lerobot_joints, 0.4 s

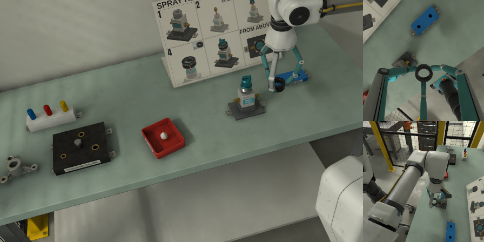R joints 97 49 -89 120 95 -93 -116, 520 -171 980, 0 0 -100, -99 -12 0, 42, tips 0 -27 198, 24 14 199, -24 14 199. Torso joints 341. Base. Camera -157 396 1769, 64 -24 -73, -45 -88 -12
{"j1.pos": 97.2, "j2.pos": 48.9, "j3.pos": -88.5, "j4.pos": 120.3, "j5.pos": 94.9, "j6.pos": -92.8, "j7.pos": -115.6, "grip.pos": 24, "thumb_x.pos": 0.0, "thumb_y.pos": -26.7, "thumb_z.pos": 198.2, "index_x.pos": 24.3, "index_y.pos": 14.3, "index_z.pos": 199.2, "middle_x.pos": -23.9, "middle_y.pos": 13.9, "middle_z.pos": 198.8, "t1.pos": 340.5, "forward.pos": 0.0, "left.pos": 0.0, "turn_left.pos": 0.0}

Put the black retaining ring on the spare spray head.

{"j1.pos": 99.9, "j2.pos": 36.6, "j3.pos": -87.0, "j4.pos": 105.1, "j5.pos": 97.4, "j6.pos": -95.7, "j7.pos": -118.0, "grip.pos": 16, "thumb_x.pos": 0.0, "thumb_y.pos": -10.1, "thumb_z.pos": 194.0, "index_x.pos": 1.5, "index_y.pos": 0.6, "index_z.pos": 191.4, "middle_x.pos": -1.4, "middle_y.pos": 1.0, "middle_z.pos": 191.5, "t1.pos": 341.4, "forward.pos": 0.0, "left.pos": -0.1, "turn_left.pos": 0.0}
